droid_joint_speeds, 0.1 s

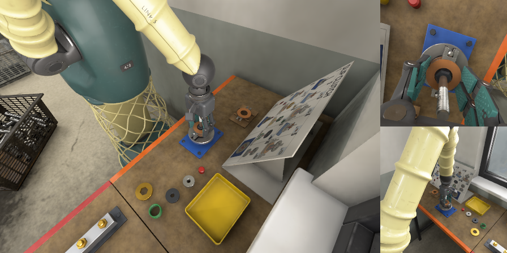R joints 145 -3 28 117 -24 -32 -46, 600 22 86, 0 0 -100, -100 -3 0, 55. Torso joints 608. Base. Camera 874 -261 588, -47 40 -79, 71 70 -7

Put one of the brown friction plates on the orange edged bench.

[0.01, 0.01, 0.01, 0.00, 0.00, -0.02, 0.00, 0.56, 0.000, 0.000, 0.000, 0.00]
